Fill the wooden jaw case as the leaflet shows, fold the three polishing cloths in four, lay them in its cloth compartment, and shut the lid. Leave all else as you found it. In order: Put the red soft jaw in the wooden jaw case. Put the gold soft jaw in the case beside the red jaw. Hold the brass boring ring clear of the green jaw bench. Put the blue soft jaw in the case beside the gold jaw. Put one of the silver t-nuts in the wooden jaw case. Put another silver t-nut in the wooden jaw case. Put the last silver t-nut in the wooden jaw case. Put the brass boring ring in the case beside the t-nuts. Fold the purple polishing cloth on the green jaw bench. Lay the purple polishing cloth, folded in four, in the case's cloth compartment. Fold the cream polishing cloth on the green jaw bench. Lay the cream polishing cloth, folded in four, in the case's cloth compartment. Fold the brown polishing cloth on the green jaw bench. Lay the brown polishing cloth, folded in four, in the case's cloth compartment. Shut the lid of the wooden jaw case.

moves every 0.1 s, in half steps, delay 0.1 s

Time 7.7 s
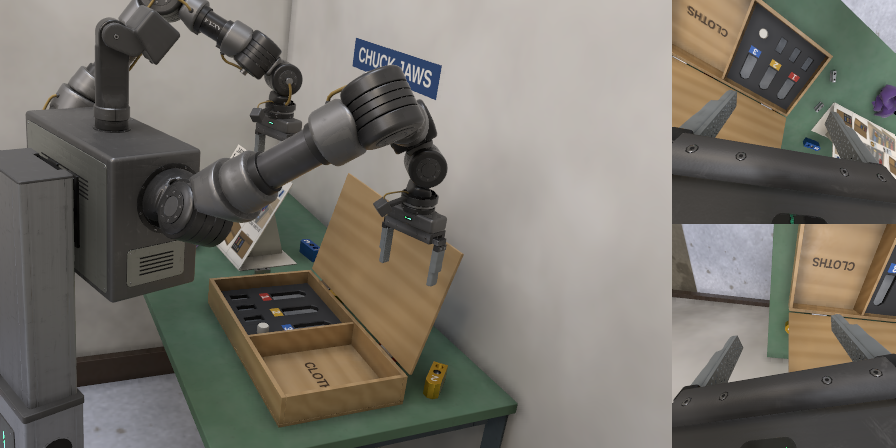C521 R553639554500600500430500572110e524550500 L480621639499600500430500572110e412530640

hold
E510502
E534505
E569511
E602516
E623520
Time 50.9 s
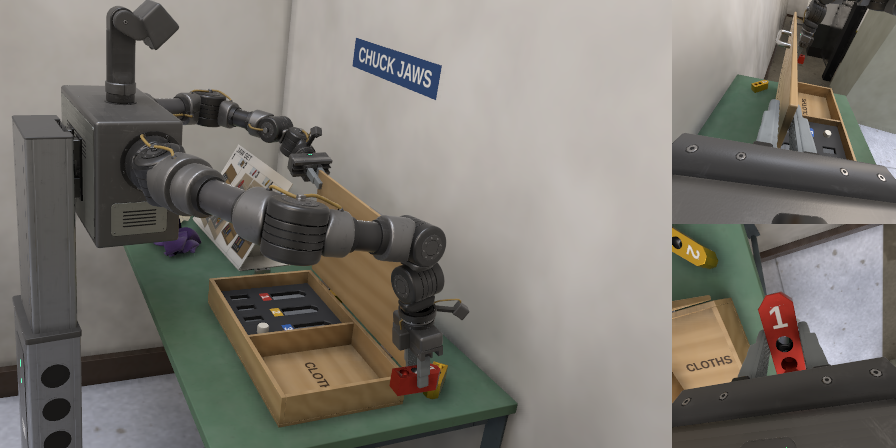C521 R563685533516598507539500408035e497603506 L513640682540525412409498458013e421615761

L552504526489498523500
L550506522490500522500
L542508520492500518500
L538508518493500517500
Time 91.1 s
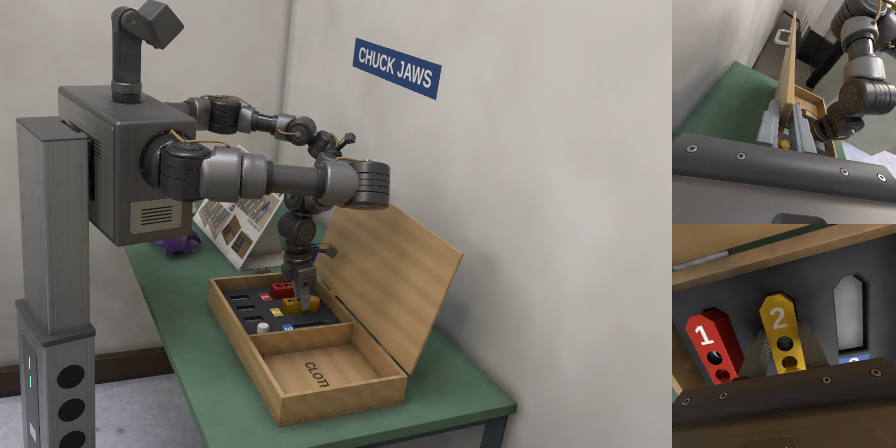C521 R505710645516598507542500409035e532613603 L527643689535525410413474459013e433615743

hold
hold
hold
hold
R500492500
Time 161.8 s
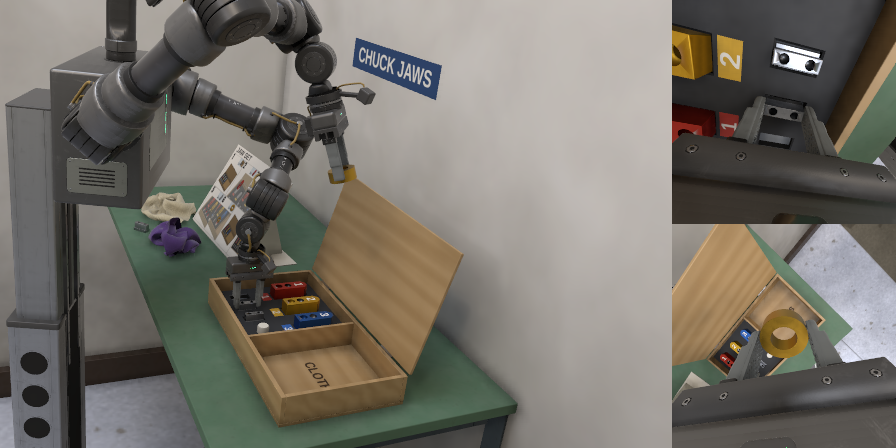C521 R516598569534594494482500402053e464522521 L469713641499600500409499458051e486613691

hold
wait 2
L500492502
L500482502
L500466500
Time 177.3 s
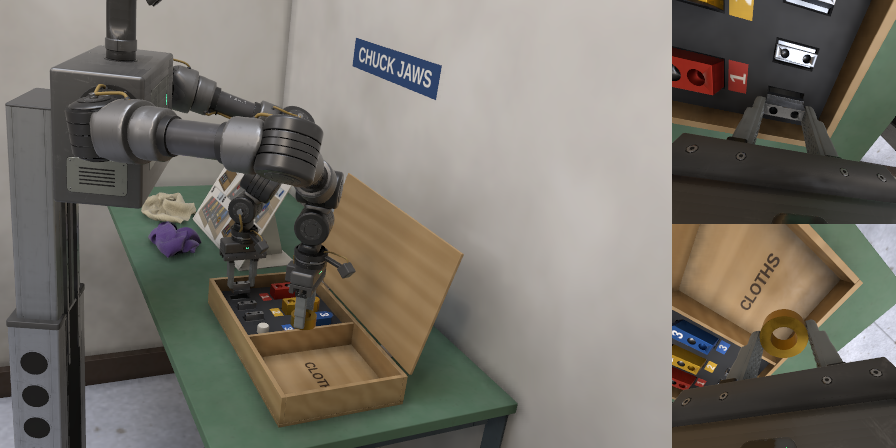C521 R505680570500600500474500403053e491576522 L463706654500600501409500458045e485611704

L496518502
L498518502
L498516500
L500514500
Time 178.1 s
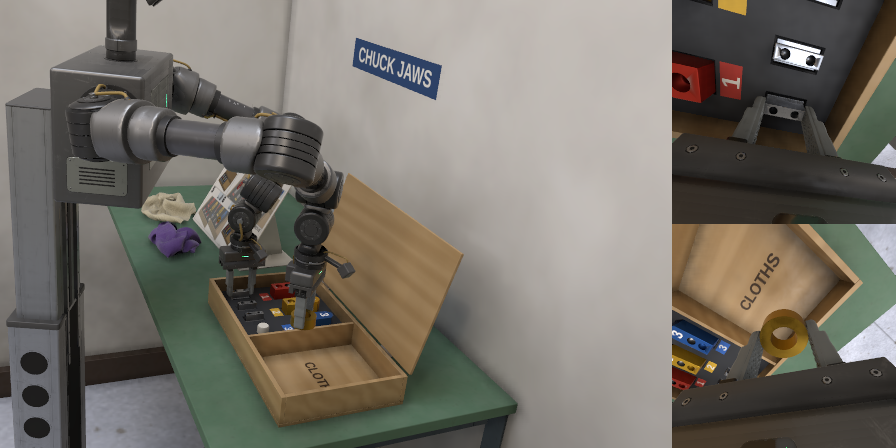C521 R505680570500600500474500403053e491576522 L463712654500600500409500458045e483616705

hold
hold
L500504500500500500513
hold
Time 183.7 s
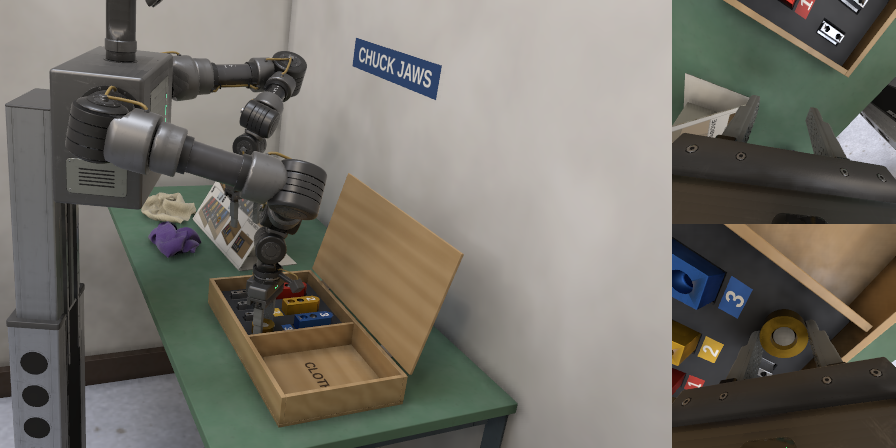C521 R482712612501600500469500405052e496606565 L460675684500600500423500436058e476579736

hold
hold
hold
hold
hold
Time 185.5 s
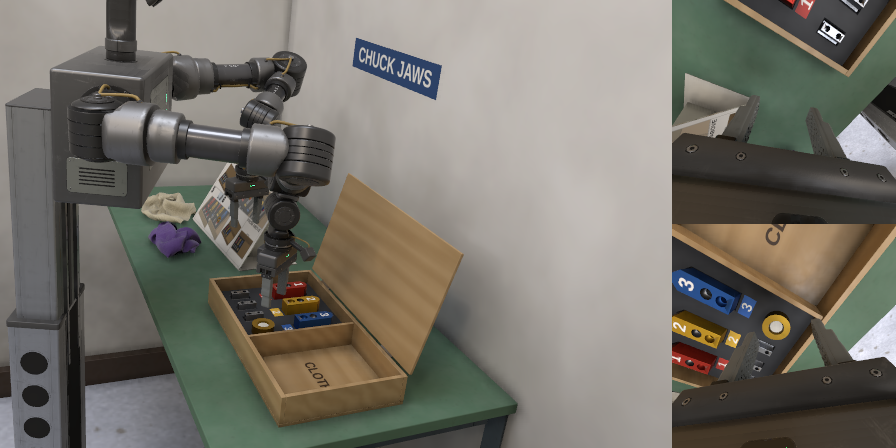C521 R489685602500600500460500408065e498585551 L460675684500600500423500436058e476579736

R531454448500514500500
R522464461500510500500
R516476475500508500500
R509488488
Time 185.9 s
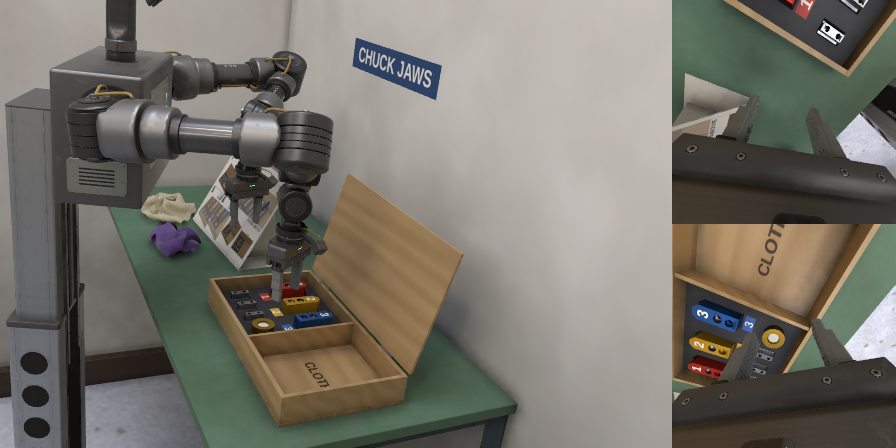C521 R495676592501600500452501412065e496576539 L460675684500600500423500436058e476579736

R504496494
hold
hold
hold
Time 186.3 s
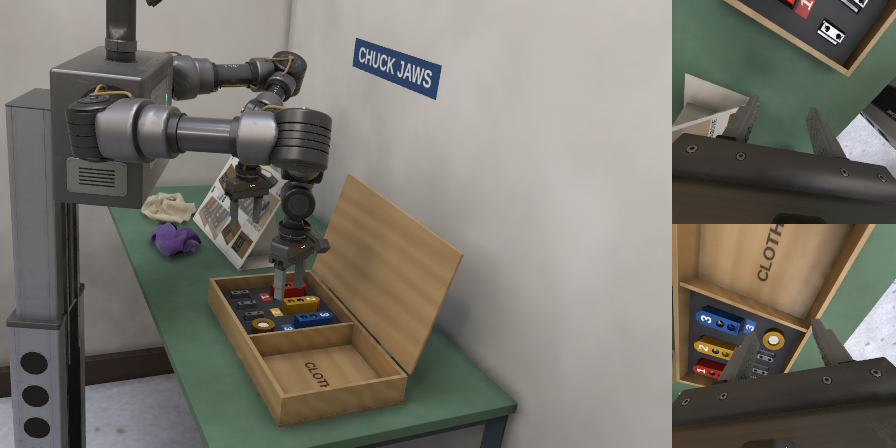C521 R496675590501600500450501413065e496575537 L460675684500600500423500436058e476579736

B500500498
B499500491
B498500480
B496500468
L500498496 B495500458
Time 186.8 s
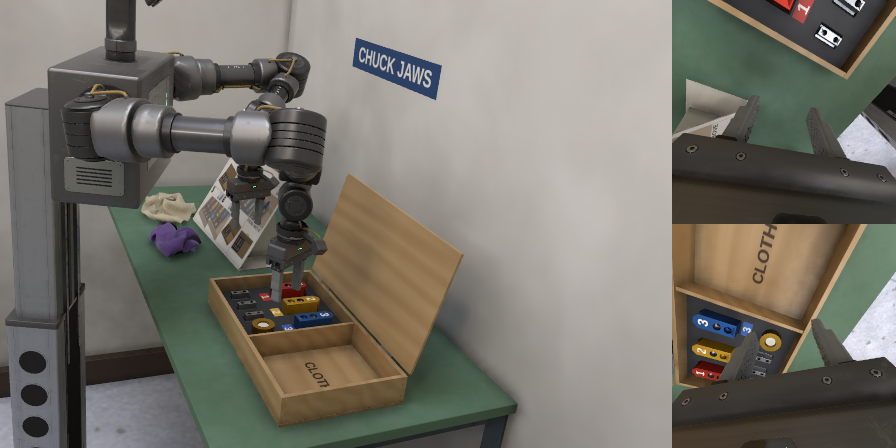C521 R494675587501600500447500415065e493575535 L462675682500600500421500439058e479579734

B494500448
R498498496 B494500440
L500500498 B493500432
B492501426
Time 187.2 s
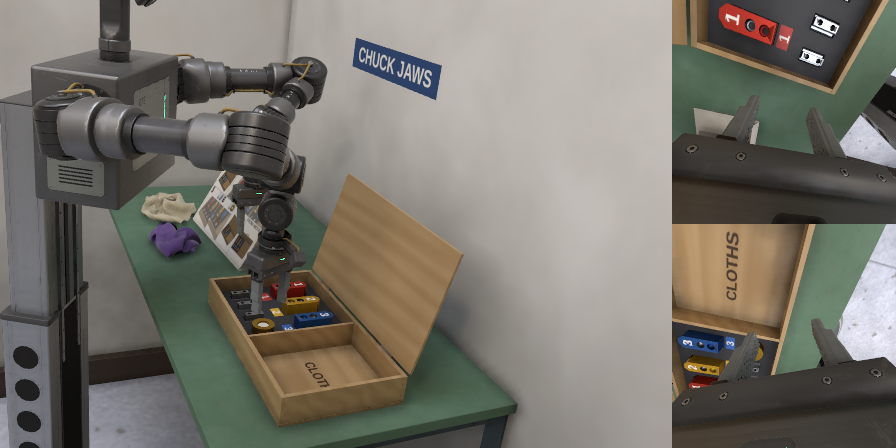C521 R483675567501600500433501426065e472575515 L469675667500600500411500453058e495579714

R498500498 L500500498 B491501422
B490501418
B490501415
B490501414
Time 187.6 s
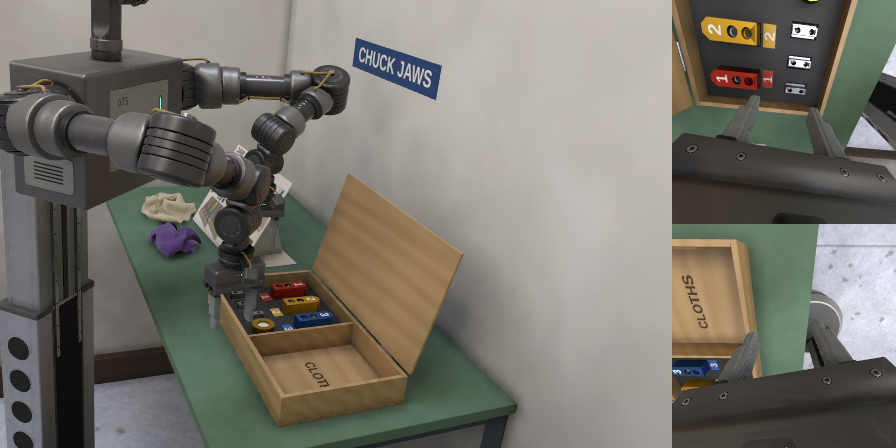C521 R467675548501600500420501441065e450575502 L473675648500600500404500472058e506579693

B491501415
B491501418
B491501422
B492501426
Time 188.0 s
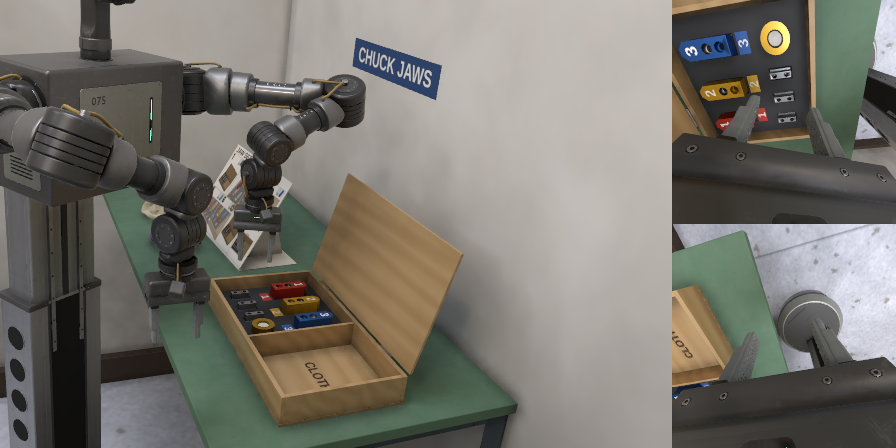C521 R444675530501600500408501461065e415575489 L473675626500600500400500496058e516579661

B493501433
B493501441
L501500502 B494500449
R503500503 B496500459
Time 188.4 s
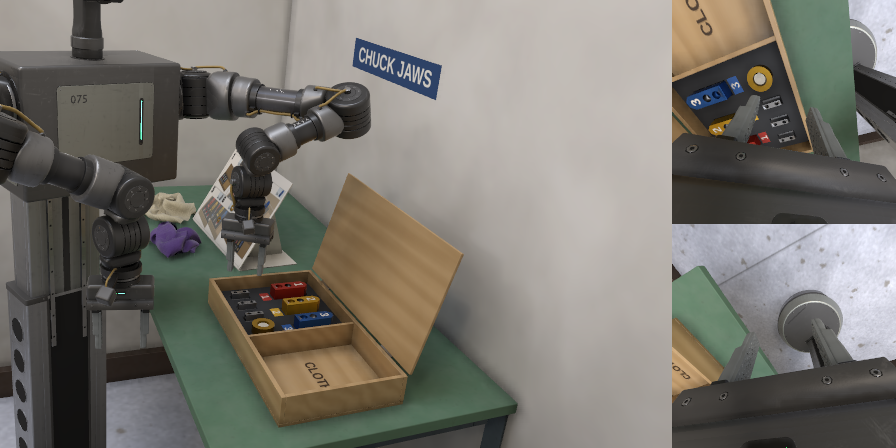C521 R422675520501600500402501479065e385575485 L469675609500600500401500514058e518579634

B497500467
B497500479
L501500501 B498500489
R502500501 L502500504 B493500498
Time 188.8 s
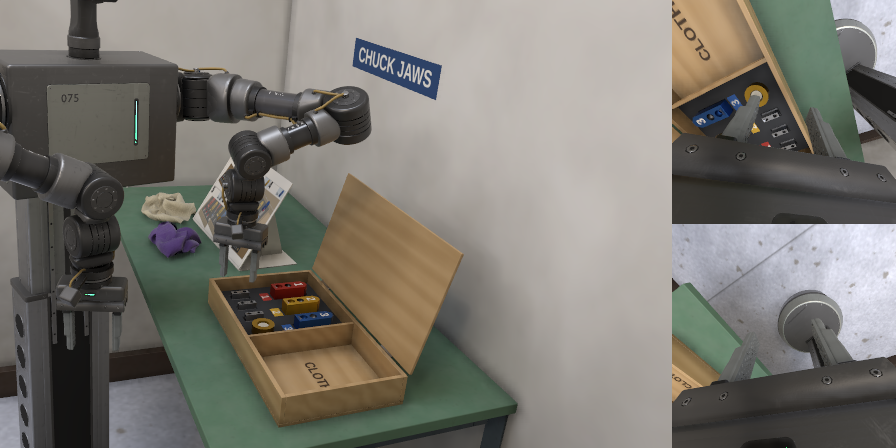C521 R413675517501600500401501487065e371575485 L466675602500600500403500522058e518579621

L502500504 B481500500
B465500501
R494494508 B451500501
B444500501
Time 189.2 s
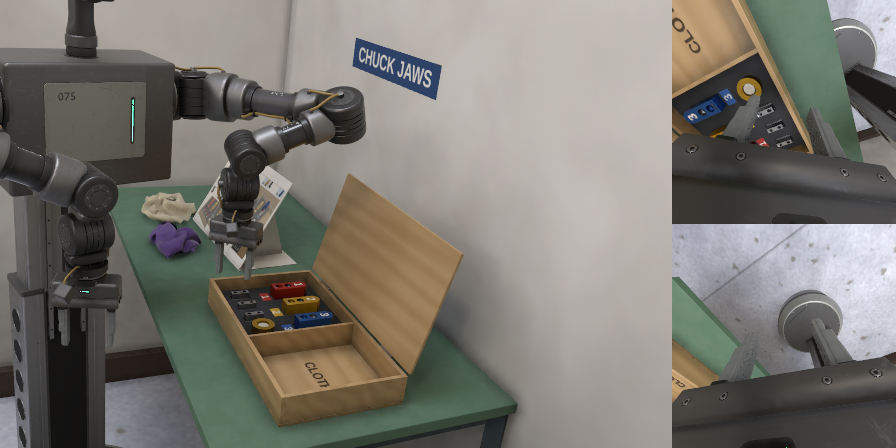C521 R408676523500600501401500488065e365575491 L462675608500600501403500523058e513579626

B442500501
B445500501
B454500500
B468500500
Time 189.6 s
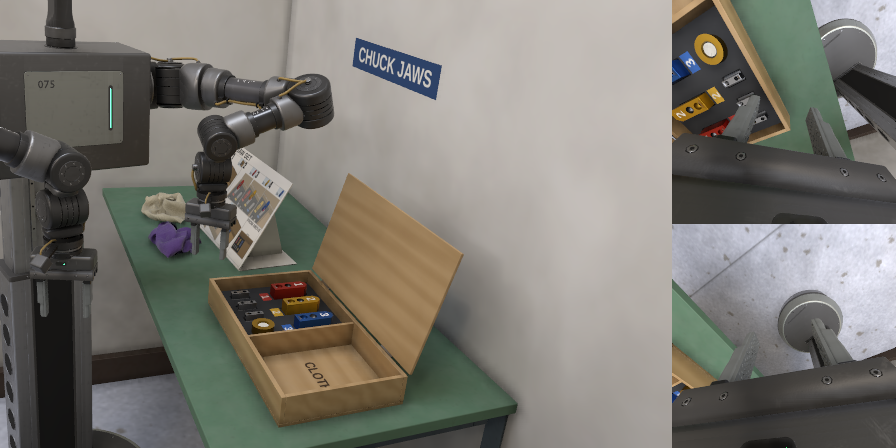C521 R389674545501600499401501488065e348575512 L443674630501600499403501523058e495579647

B485500500
R505504494 B496500504
B500500510
B499500518
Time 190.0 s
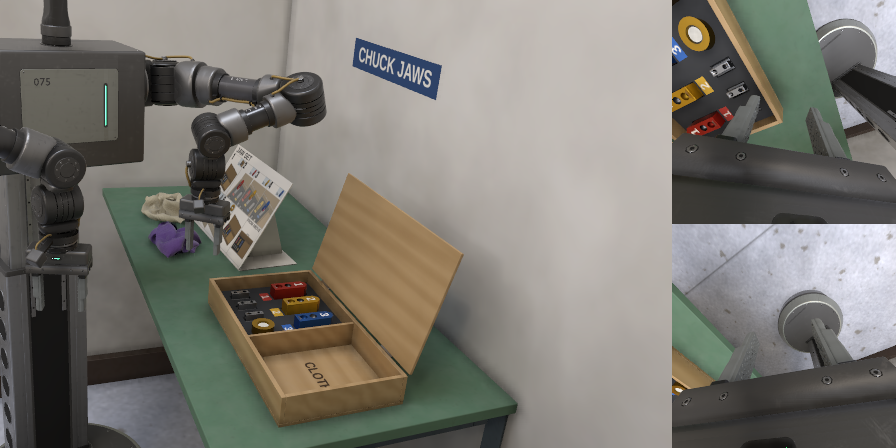C521 R388675547501600500401501487065e346575515 L441675633501600500402501522058e493579650

B498500527
R499496507 B497500536
B496500544
L500500503 B496500551
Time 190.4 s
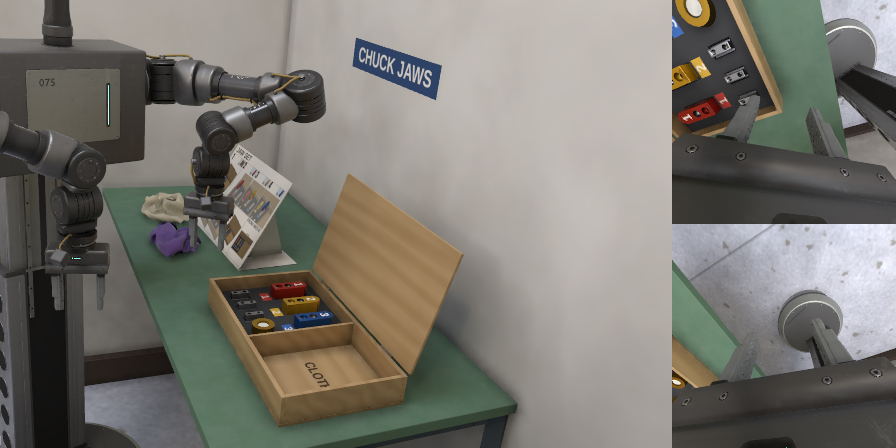C521 R397675552501600500402501479065e355575516 L442675641500600500401500514058e492579662

B495500558
R504500499 B495500564
R501500502 L500500503 B494500570
B494500575
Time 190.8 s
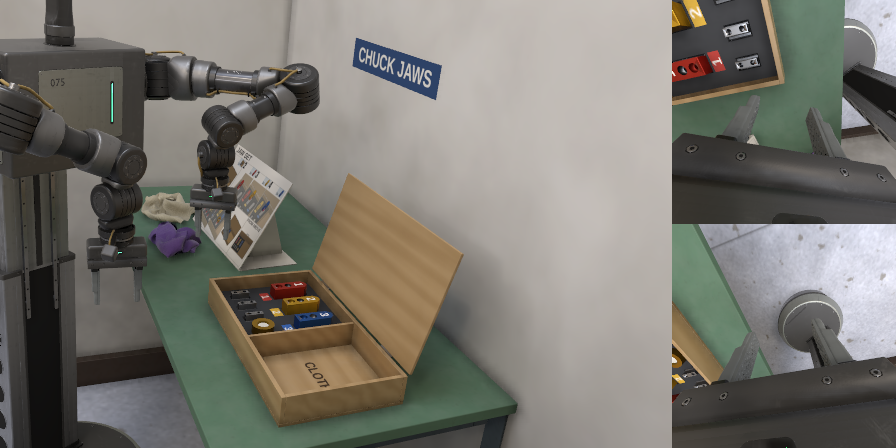C521 R413675563501600500407501463065e376575521 L442675659500600500400500497058e488579687

B493500580
B493499584
R500500500 B493499586
B493499588
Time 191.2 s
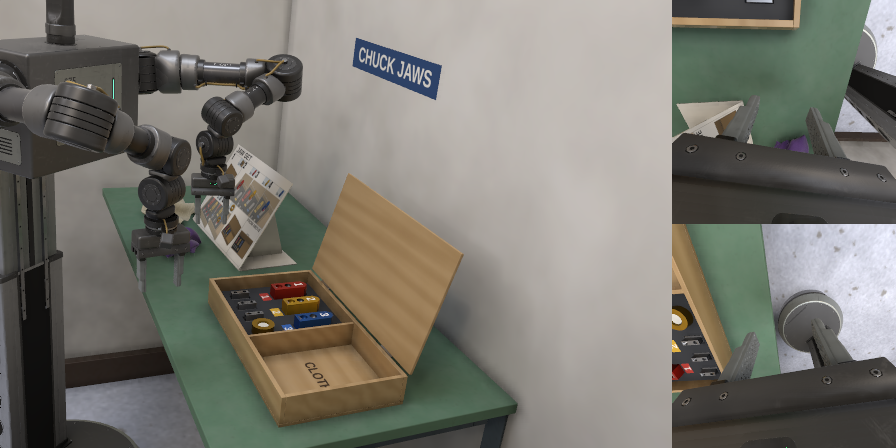C521 R430675584501600500418501443065e403575534 L437675684500600500403500474058e476579720

R500500500 B493499589
B493499589
B493499587
B493499586
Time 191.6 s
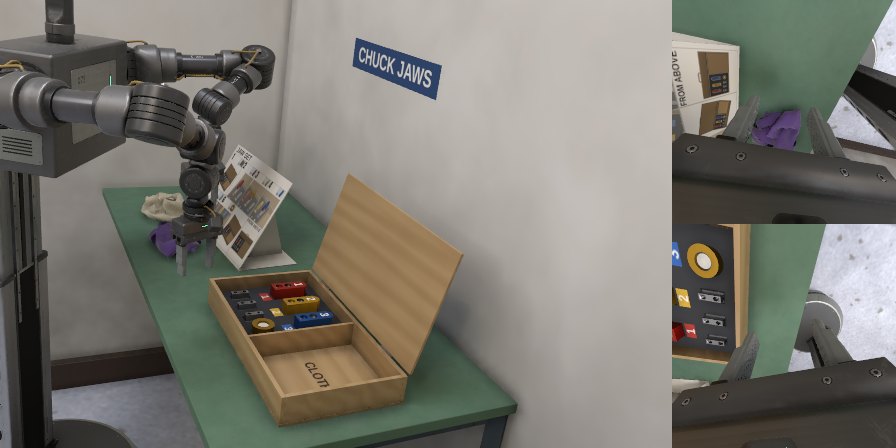C521 R443675610501600500435501424065e430575554 L425675708500600500413500451058e454579753

B493499584
B493499581
B493500576
B494500572
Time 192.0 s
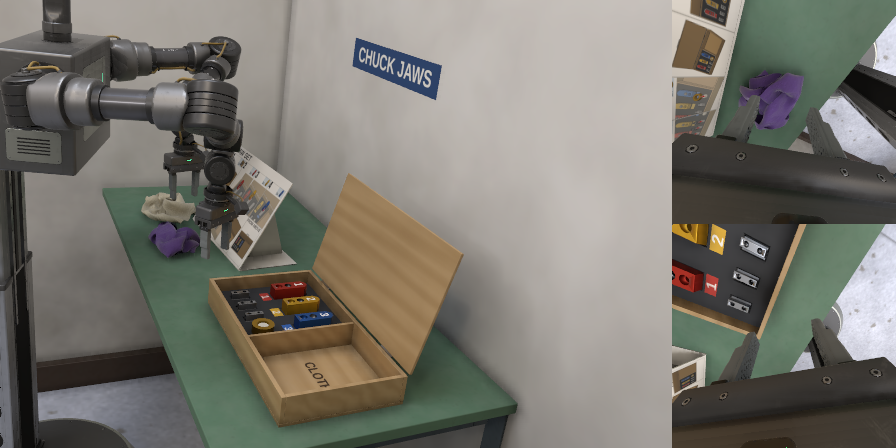C521 R449675639500600500457500410065e453575586 L406675730500600500428500430058e418579782

B495500567
B495500560
R500500498 B495500554
B496500546
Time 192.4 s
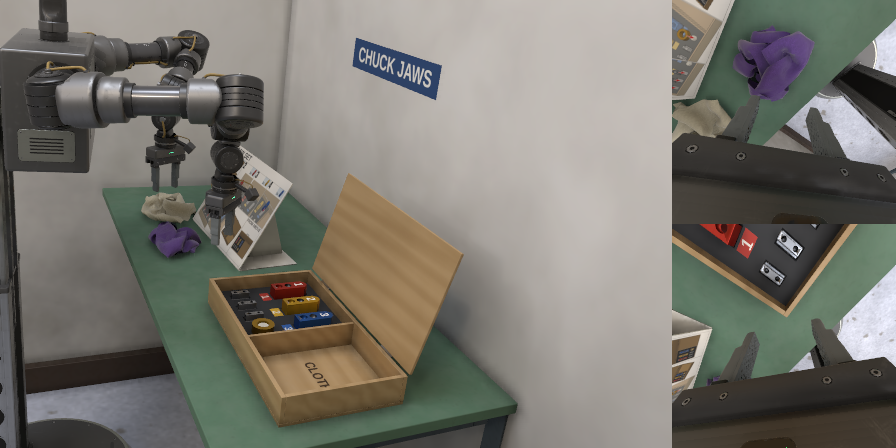C521 R449675657500600500472500404065e461575603 L392675740500600500441500420058e398579793

B497500538
R501500496 B498500530
L503500497 B498500522
B499500514
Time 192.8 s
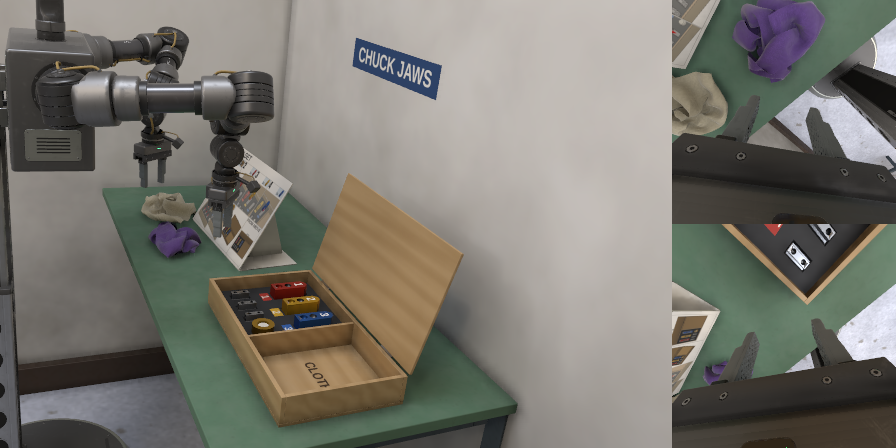C521 R447675669500600500482501402065e465575618 L382675745500600500449500414058e381579799

R501500498
hold
hold
hold
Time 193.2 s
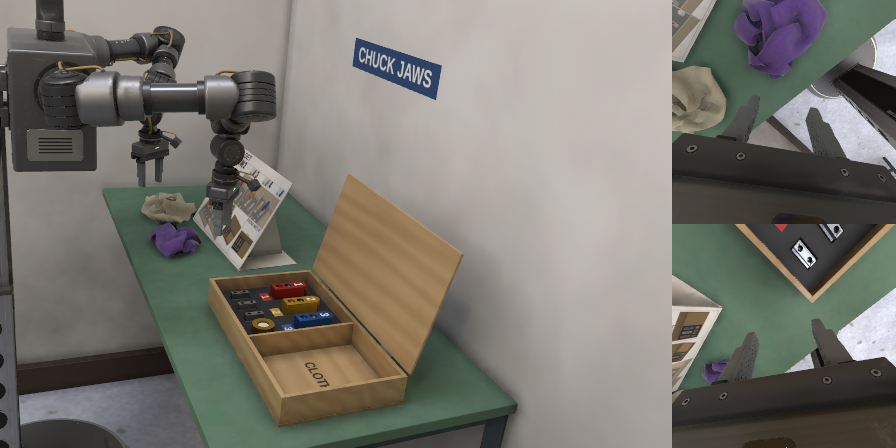C521 R447675671500600501484501401065e466575621 L381675746500600500451500413058e378579800

hold
hold
E507510
E523532
E540556
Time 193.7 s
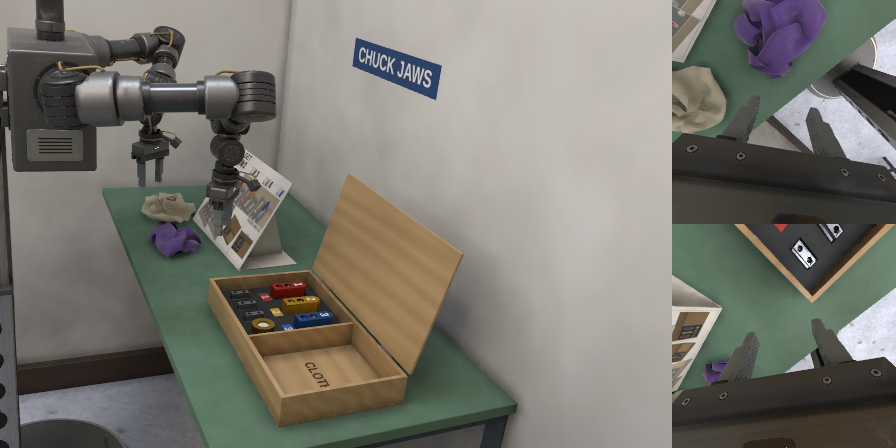C521 R447675671500600501484501401065e466575621 L381675746500600500451500413058e378579800

E548568
E541558
hold
hold
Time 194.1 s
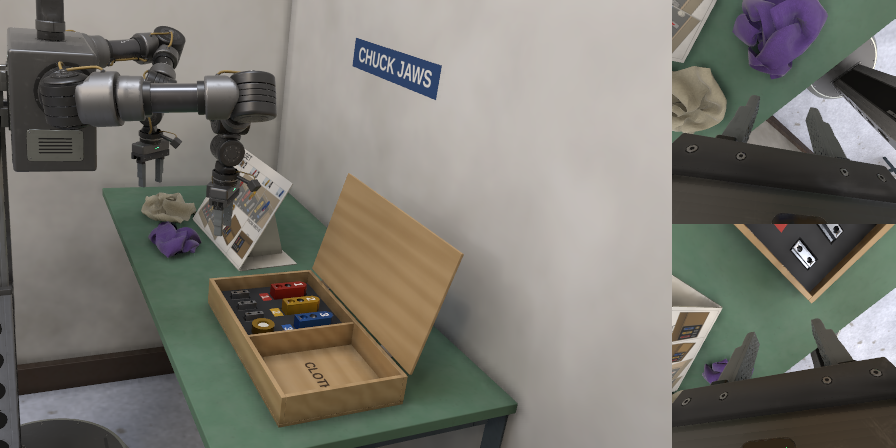C521 R447675671500600501484501401065e466575621 L381675746500600500451500413058e378579800

hold
hold
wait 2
R499500502500500500484
R495500506 L499500504497502498500
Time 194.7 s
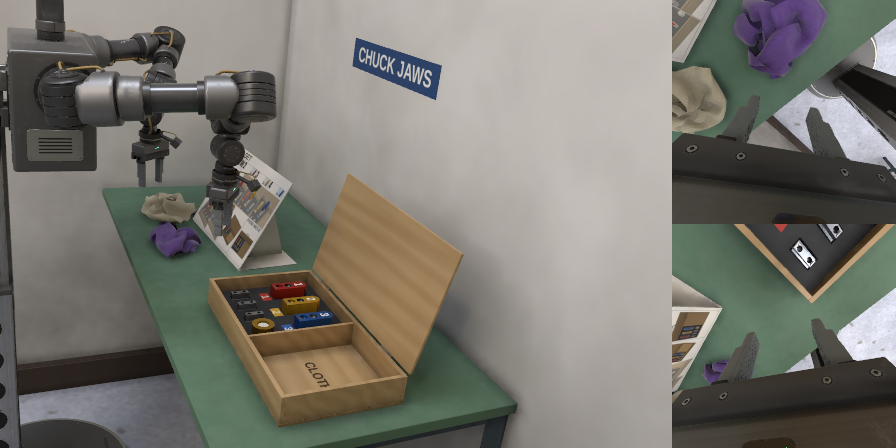C521 R447675671500600501484501401065e466575621 L381675746500600500451500413058e378579800

R491502513 L500500507495504494500
R484504525 L500502517490508490500
R477506538500498500500 L498504523487512488500
R468508551 L497504532480514483500
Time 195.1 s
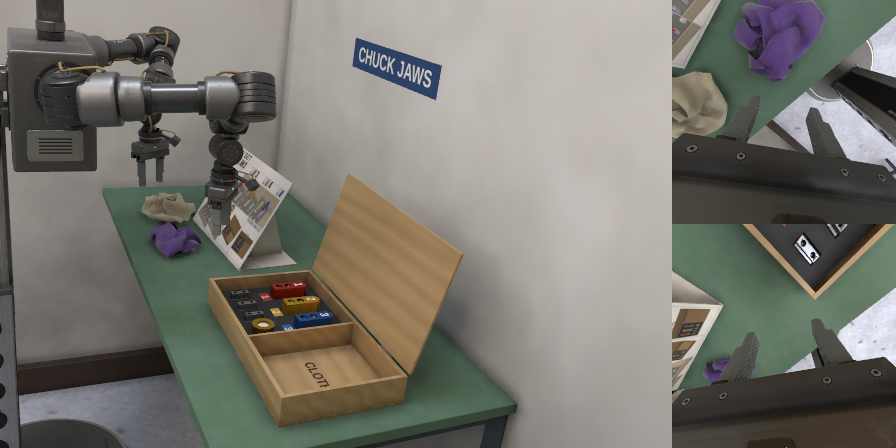C521 R445676674500600501484501401051e465576625 L381675748505600495447498415058e368582807

R461510561 L496504536478516479500
R457512570500498500500 L496504539478518476500
R454512573500496500500 L496504539478518476500
R454512573 L497504538475518477500
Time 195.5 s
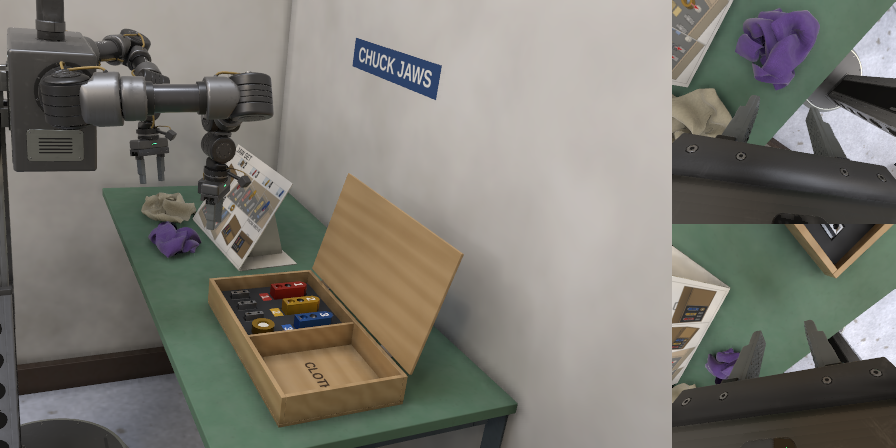C521 R439677685500600500485500401049e463579635 L381676754516597481438495421058e347586817

R456512572500498500500e468510578 L499502539475518477500
R456512572500498500500e463512579 L499502539476520475500
R454512573500496500500e458512578 L497502538476520475500
R454512573e456516574 L497502538476520475500
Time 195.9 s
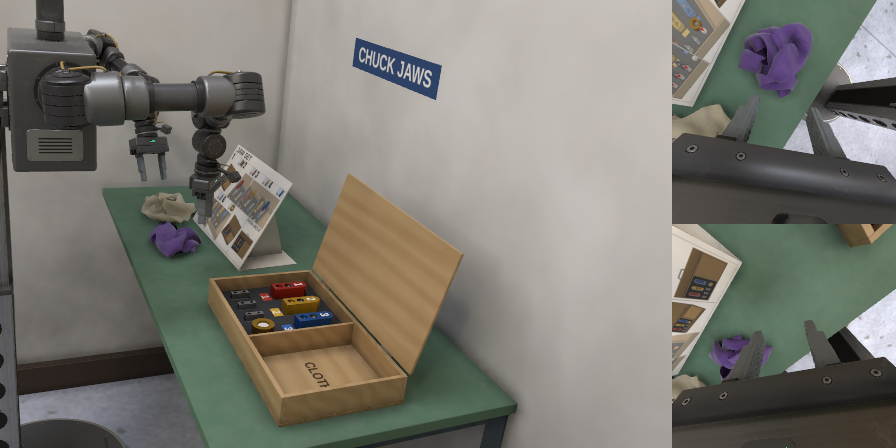C521 R430680699500600500487500401049e457581650 L380676761526589464429493430058e318590820

R454512573e457514570 L497502538475520477500
R456512574500498500500e452514569 L497500538475520477500e461500496
R454514573500496500500e449516567 L496502536475518477500e461504492
R458512571e447514563 L497498538476518475500e478502496
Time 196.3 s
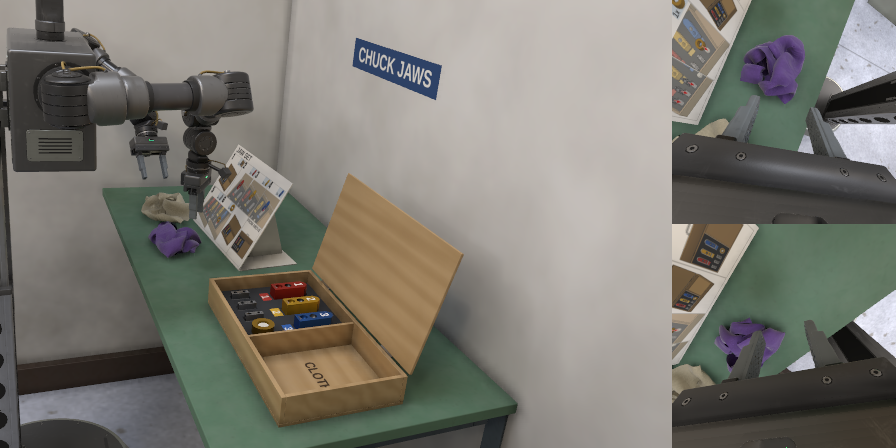C521 R422682713500600500489500401049e448584664 L380677768533578446419494441058e305591819

R459510567 L495500538476518478500e484510495
R463510557503498500500 L494500535478516479500e498506499
R470508548 L494500528481514482500e503508500
R481504533500498500500 L498498520488510486500e506506502
